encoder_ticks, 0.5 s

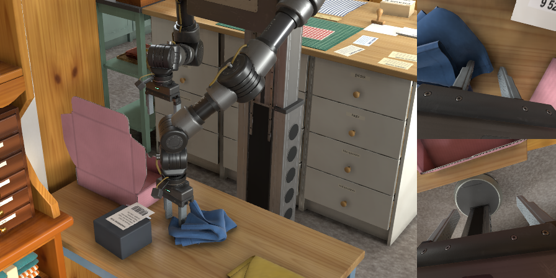R joints -14 6 -24 128 -1 -113 26, 272 -160 167, 0 0 -100, 0 -100 0, 110. L joints 57 1 -109 40 -53 -7 127, 523 119 16, 0 0 -100, -8 -100 0, 47. Torso joints 931. Base. Camera 1638 1184 1109, -67 -57 -47, -64 77 0
1886,2116,1770,3509,2032,762,2348,110,2702,2065,805,2508,1445,1964,3497,47,931,0,0,2048

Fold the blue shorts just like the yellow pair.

1886,2116,1771,3509,2032,761,2348,110,2703,2070,810,2517,1443,1963,3497,46,930,0,0,2048
